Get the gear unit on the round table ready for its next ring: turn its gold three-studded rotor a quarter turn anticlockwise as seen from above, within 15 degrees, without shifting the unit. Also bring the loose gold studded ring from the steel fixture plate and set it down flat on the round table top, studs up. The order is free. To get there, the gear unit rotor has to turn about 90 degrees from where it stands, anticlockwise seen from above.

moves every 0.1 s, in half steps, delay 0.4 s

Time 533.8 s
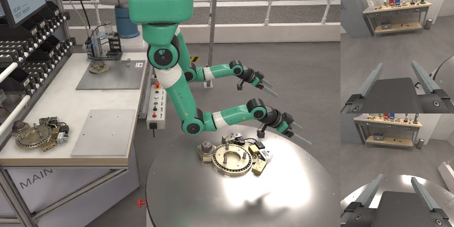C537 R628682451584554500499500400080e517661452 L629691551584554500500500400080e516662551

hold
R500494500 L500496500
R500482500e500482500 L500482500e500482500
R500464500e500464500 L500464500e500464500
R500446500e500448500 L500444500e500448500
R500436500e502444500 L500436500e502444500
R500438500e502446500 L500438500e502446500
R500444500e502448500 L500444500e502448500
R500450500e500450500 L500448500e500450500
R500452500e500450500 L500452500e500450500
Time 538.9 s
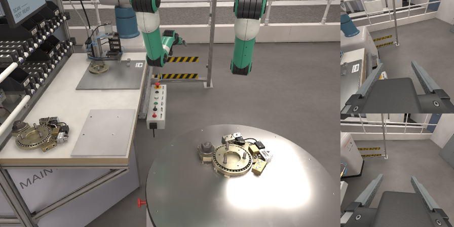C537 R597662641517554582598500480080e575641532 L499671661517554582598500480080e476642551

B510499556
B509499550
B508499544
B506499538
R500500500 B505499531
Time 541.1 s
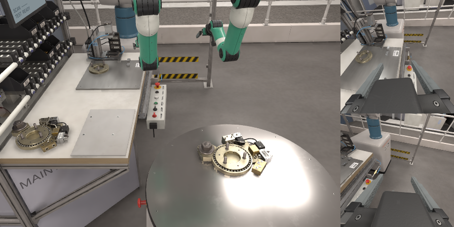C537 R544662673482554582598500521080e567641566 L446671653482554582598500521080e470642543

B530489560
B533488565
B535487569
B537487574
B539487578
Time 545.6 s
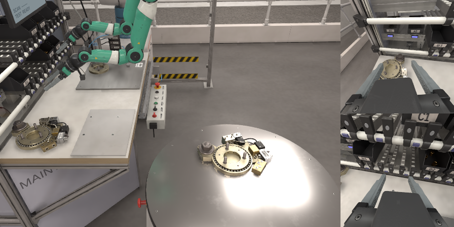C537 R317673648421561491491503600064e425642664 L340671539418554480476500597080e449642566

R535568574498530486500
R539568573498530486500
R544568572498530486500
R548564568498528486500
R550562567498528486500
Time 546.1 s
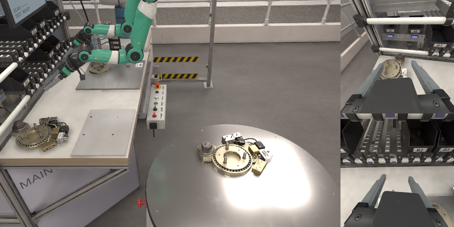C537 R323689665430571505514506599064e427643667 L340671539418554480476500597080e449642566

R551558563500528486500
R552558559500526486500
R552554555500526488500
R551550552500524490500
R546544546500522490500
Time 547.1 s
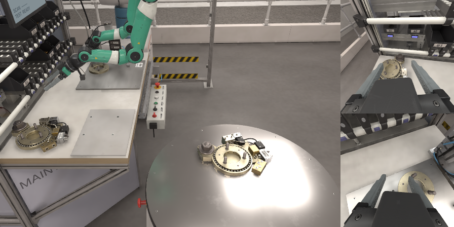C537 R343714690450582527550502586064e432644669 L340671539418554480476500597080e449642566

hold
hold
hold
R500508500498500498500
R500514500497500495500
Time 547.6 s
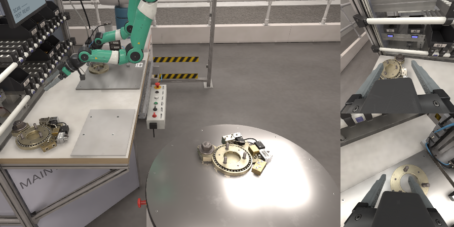C537 R348717694455584531557500582064e433644670 L340671539418554480476500597080e449642566

R498522500495502493500
R498524498493502491500
R498528498492502489500
R500532498492502487500
R498534500492502489500
R500534498492502489500
R500534498490502488500
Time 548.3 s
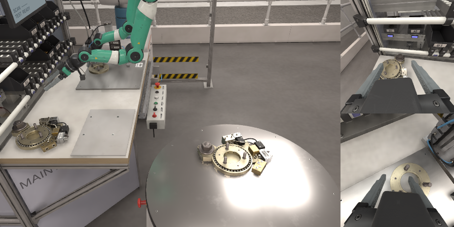C537 R348721694459586529557500582064e428643670 L340671539418554480476500597080e449642566

R500532498490502486500
R498530500492502487500
R498528500492502489500
R500526498493502491500
R500520498493500493500
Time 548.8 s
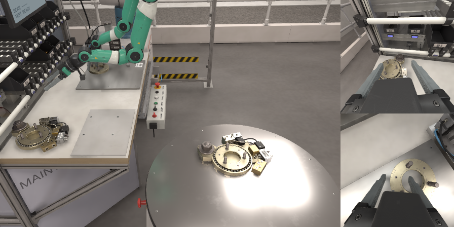C537 R348728694467592523558500581064e419639672 L340671539418554480476500597080e449642566

R500512498
hold
hold
hold
R500500500500500500460
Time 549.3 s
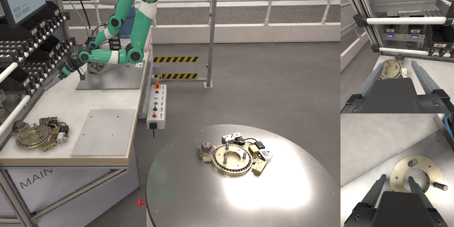C537 R348734694474595519559500581064e407633675 L340671539418554480476500597080e449642566

R500500500500500500460
R500502500500500500460
R502502500500500500460
R500502500500500500461
hold
hold
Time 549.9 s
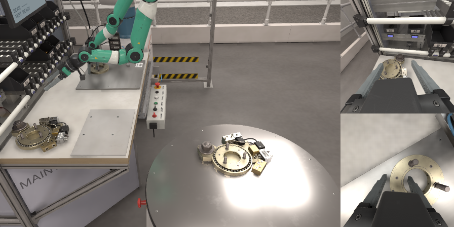C537 R348734694475595518559500581046e407633675 L340671539418554480476500597080e449642566

hold
R500496500
R498492500500498500500
R496484501
R491476503502496502500
R485472504501496504500
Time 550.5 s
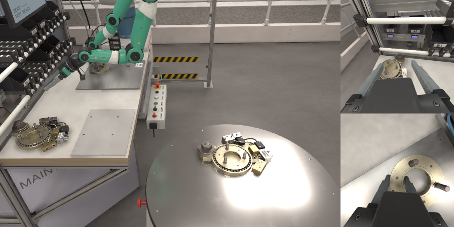C537 R348734694475595519559500580039e407633675 L340671539418554480476500597080e449642566

R485470504504494503500
R486470502506494503500
R490472502
hold
hold
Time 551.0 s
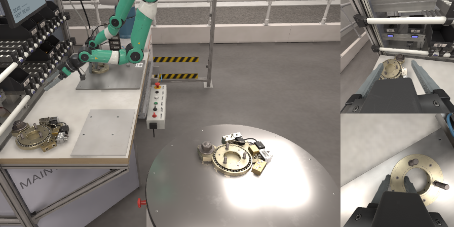C537 R348732693474595517558502581038e412636675 L340671539418554480476500597080e449642566

R495490503
hold
hold
R497496504
R500502502504500499500
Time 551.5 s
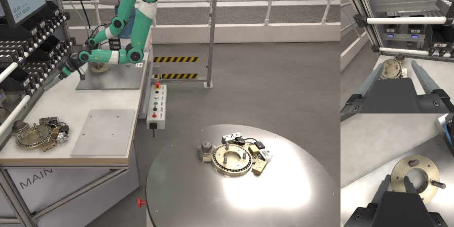C537 R347729693473595517557502582039e414637674 L340671539418554480476500597080e449642566

R502508502503502496500
R504512503
R506516503500504498500
R508518501
R508518501500504500500
R506514503500504500500
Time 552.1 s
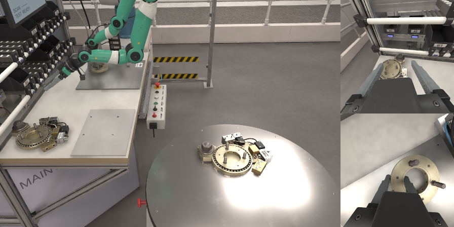C537 R347730693474595518557500582039e411635674 L340671539418554480476500597080e449642566

hold
hold
hold
hold
R504506501498502498516
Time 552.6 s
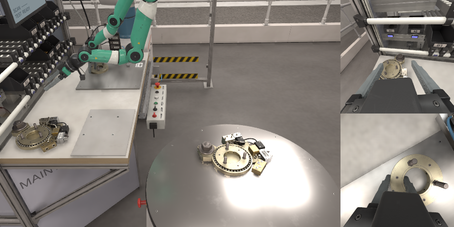C537 R347733693474595519558500581038e407633675 L340671539418554480476500597080e449642566

R502502498
hold
R502498498500500500500
R507500497502492500500
R509498497506484501500
R513500496510476502500
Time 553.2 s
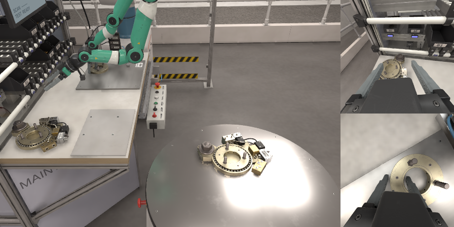C537 R347733694475595518559500581054e406633675 L340671539418554480476500597080e449642566

R513498496512470504500
R515500494512466504500
R515500494514464504500
R515500494514462504500
R515500494516462504500
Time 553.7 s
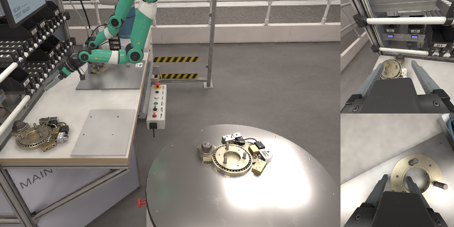C537 R348733693473594519551497586054e413637674 L340671539418554480476500597080e449642566

R515500494514462504500
R513500494514466504500
R511498496512470504500
R511500496510476502500
R509502497506484501500
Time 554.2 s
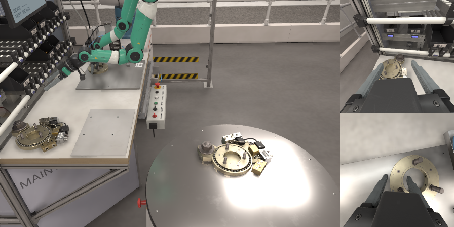C537 R352733692465591520526489596054e423641672 L340671539418554480476500597080e449642566

hold
hold
hold
R506504499500500498460
R504504499500500498460
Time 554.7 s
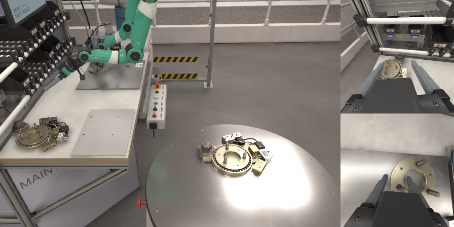C537 R353732691458589519508483598054e429643671 L339671539418554480476500597080e449642566

R504504499500500498460
R502502502500500498460
R500502502500498498490
R500502502502498498490
R500502502502498498490
hold
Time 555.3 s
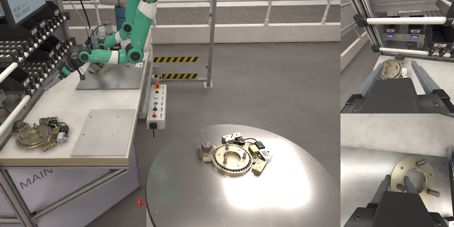C537 R354733691459589519508483598040e429643671 L340671539418554480476500597080e449642566

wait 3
R498498502
R498494502
R496490501
R496484501
R493480503
R491476503
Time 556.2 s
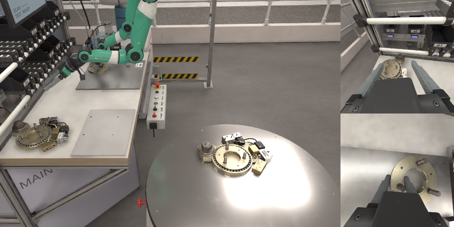C537 R354733691459589518508484598039e429643671 L340671539418554480476500597080e449642566

R489474506
R491476507
hold
R499476504
hold
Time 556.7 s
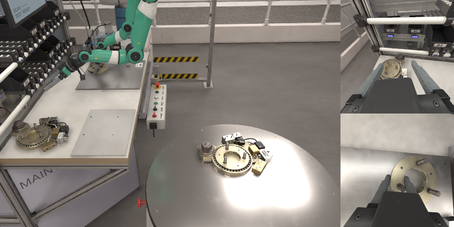C537 R353731690460590516507486599039e429643672 L340671539418554480476500597080e449642566

hold
R497488504
hold
R497488504510500502500
R497492504512500502500
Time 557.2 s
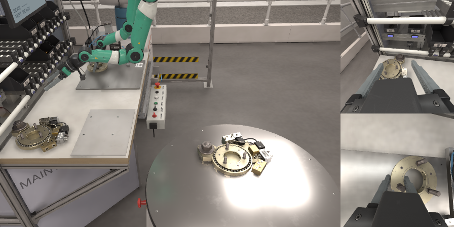C537 R353729690460590516507486599039e430643671 L340671539418554480476500597080e449642566

R499496504512500502500
R501502504
R501502504
R501504504510500500500
R501502504
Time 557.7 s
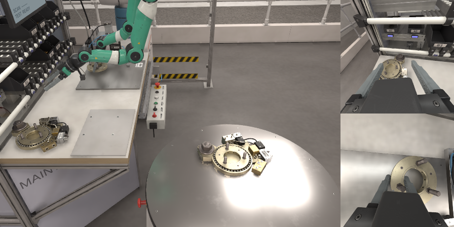C537 R353729690459590518507484598039e430643671 L340671539418554480476500597080e449642566

R501502504
R500500502508500501500
hold
hold
hold
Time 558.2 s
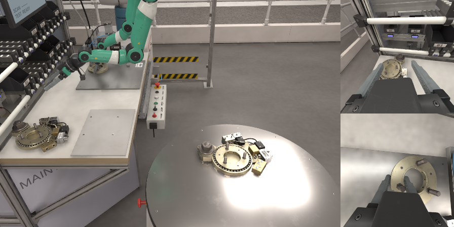C537 R354732690459589519507483598039e429643671 L340671539418554480476500597080e449642566

hold
R497500506502500500521 L497510508502500498480
L496522516505502495500
R499500506502500500500 L494532523507502491500
R510502502 L498538524508502489500
R506490501500506502500 L498542528508502487500
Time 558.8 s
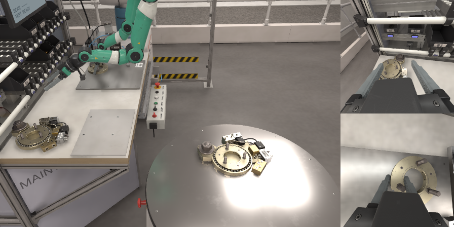C537 R354733690459589519508483598039e428643671 L340671539418554480476500597080e449642566

R502478500497510504500 L497546532508504487500
R502466500495516505500 L499548534510504485500
R502458502495520507500 L500552536510504485500
R501454504495524509500 L504554537511502483500
R501454506493524509500 L508556540509502483500
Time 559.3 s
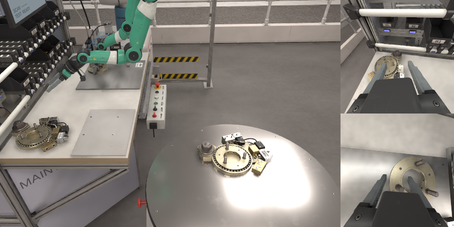C537 R353732691459589519508483598060e429643671 L339677543421560483477497597060e447641566

R503456509492526511500 L508554540509502481500
R506460513492528511500 L510554542509502481500
R509464518492530511500 L514554543511502481500
R508468524492530511500 L516554541509502481500
R512474528490530513500 L518554541509502481500
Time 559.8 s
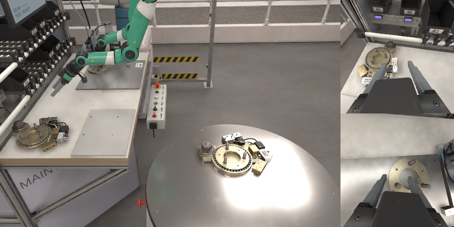C537 R353722692457588521525489596060e436644670 L339690551429570490478492597060e442639567

R517480533490530513500 L518550539507502481500
R522486538490528513500 L520546538509502481500
R525492544492528511500 L523544536507502481500
R527498551492528511500 L523540534507500483500
R528500555495528509500 L523538532507500483500
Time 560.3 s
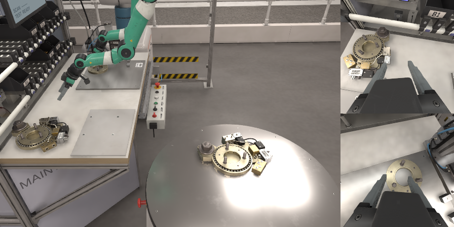C537 R355715696454585525546498589060e441645670 L342702560439579496478488597060e438637569

R530502557495524509500 L524534530506500485500
R532504556495522509500 L522530526504500486500
R530508553495520507500 L521526523504500488500
R527508549495518507500 L519522521502500490500
R517506533 L512512514501500492500
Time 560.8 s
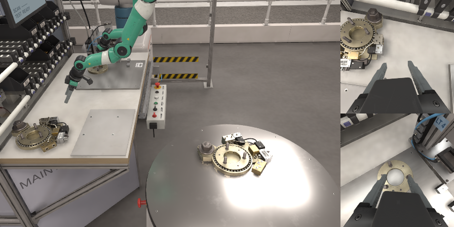C537 R361714706453583530563508577060e445645669 L347711568450587501477486596060e434635570

R509502518
hold
hold
hold
hold
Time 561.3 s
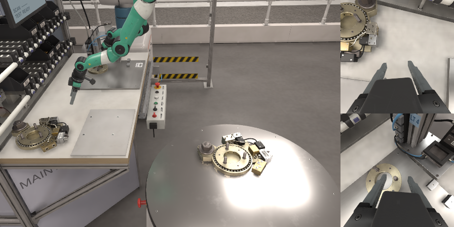C537 R366715716453582532572514568060e446645669 L351716572457590502476486596060e433635571

R498500498
R496500497 B500500498
R495500495 B501500497
R495500495500498500500 B501500496
R493500493 B501500495
R493500493500496500500 B501500494
R491500493 B501501493
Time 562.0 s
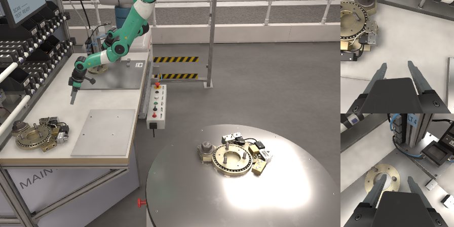C537 R366715716453582533572514568060e446645669 L351715573457590502476486596060e432635571

R491500491500496500500 B501501493
R490500488500496500500 B501501491
R488498488500496500500 B502500490
R486498486500496500500 B502500489
R486500486500494500500 B502500489
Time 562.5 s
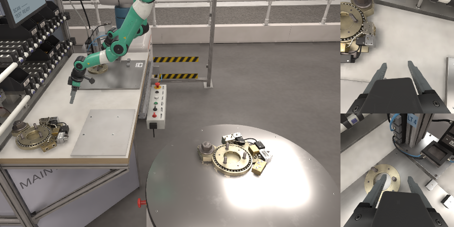C537 R366715717453582533572514568060e446645669 L349715575457590503478486597060e431635572

R486500484500494500500 B502501488
R485500481500494500500 B502501487
R483500481500494500500 B502501486
R483500479500492500500 B502500485
R479500479500492500500 B503500484
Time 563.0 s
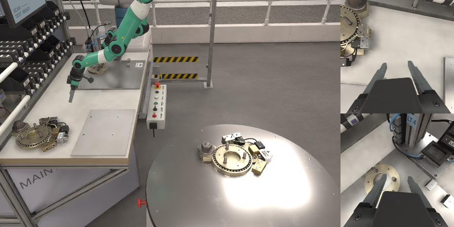C537 R366715717453582533572514568060e447645670 L347715578458590505482486597060e428635572

R479500477500492500500 B503501483
R477500476500492500500 B503501482
R477500476500492500500 B503501481
R475500476500490500500 B503501481
R476500474498490500500 B503501480
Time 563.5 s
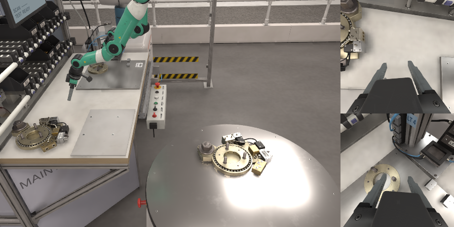C537 R366715717453582533572514568060e447645670 L344715584458590507487486598060e424635574

R476502472498490500500 B503501480
R474500472500490500500 B503501479
R472500469500490500500 B504501478
R472500469500490500500 B504501477
R472498469500490500500 B504501477
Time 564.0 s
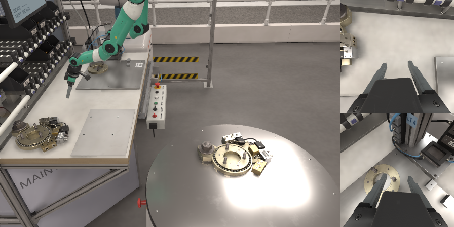C537 R366715717454582533572514568060e447645671 L340715590459590510493486599060e420635575

R472500469500488500500 B504501477
R473500467500488500500 B504501476
R471500467500488502500 B504501476
R469500465500488500500 B504501475
R469500465500488500500 B504501475
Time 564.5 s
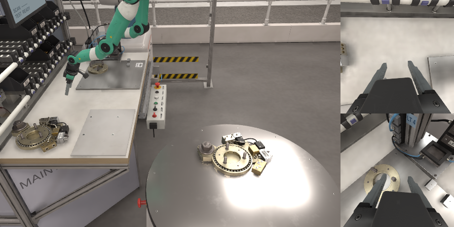C537 R366715717454582533573513567060e447645671 L337715599459590513501486599060e415635578

R467500467500488500500 B504501474
R469500465498488500500 B504501474
R469500465498488500500 B504501473
R467500465500486500500 B504501473
R469500465500486500500 B504501473
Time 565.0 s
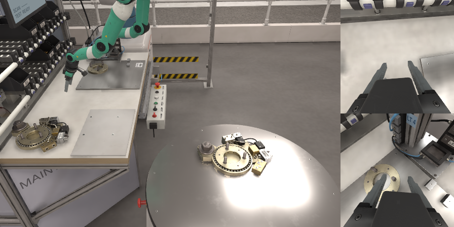C537 R366715717454582533572513568060e447645671 L334715608460590516509486599060e411635580

R467500463500486500500 B505501473
R465498462500488502500 B505501473
R465500462500488502500 B505501473
R467500463500488500500 B504501473
R467500463500486500500 B504501473
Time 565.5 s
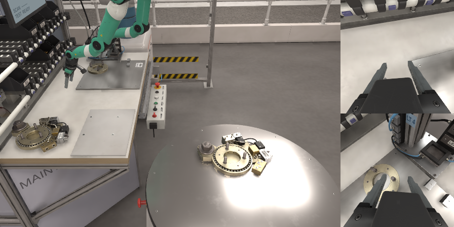C537 R367715717454582533572513568060e447644672 L331715620462590520519486597060e404635585

R467500463500486500500 B504501472
R465500462498486500500 B505501472
R465500464498488500500 B505501472
R465500464500486500500 B504501473
R469502463500486500500 B504501473
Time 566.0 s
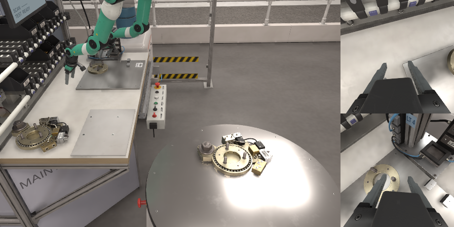C537 R367715717454582534573513568060e447644672 L330715630464590523527486595060e400634588

R469500463500486500500 B504502473
R467498465500488500500 B505502473
R467500463500488500500 B504501474
R469500465500488500500 B504501474
R469500465500488500500 B504501474
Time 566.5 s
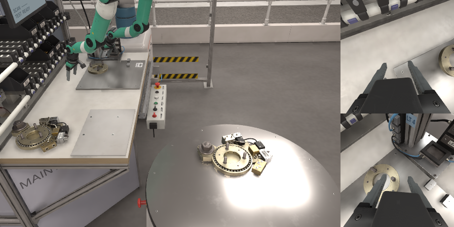C537 R367715717454582533572513568060e447643672 L329716642467590527537486592060e394635594

R467500465498488502500 B504501474
R469500467500488500500 B504501475
R471500467500488500500 B504501475
R471500467500488500500 B504501476
R471500467500488500500 B504501476
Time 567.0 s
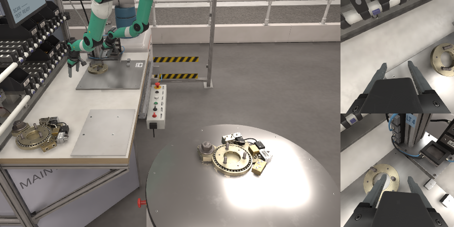C537 R367715717454582534573513568060e446642671 L330715653469590530545486588060e390634599

R470500469498488500500 B504501477
R470500469500488500500 B504501477
R472500471500490500500 B504501478
R474500470500490502500 B503501478
R474500472498490502500 B503501479
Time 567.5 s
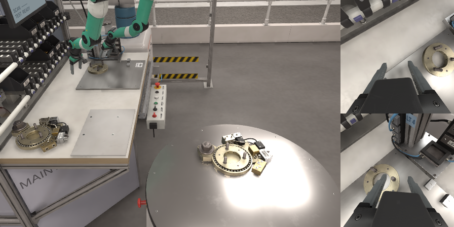C537 R367715717454582533572513568060e446641671 L331715663472590532553486584060e387634604

R476500472498490500500 B503501480
R476500474500490500500 B504501481
R478500474500492500500 B503501481
R477500476500492500500 B503501482
R477500476500492500500 B503500483
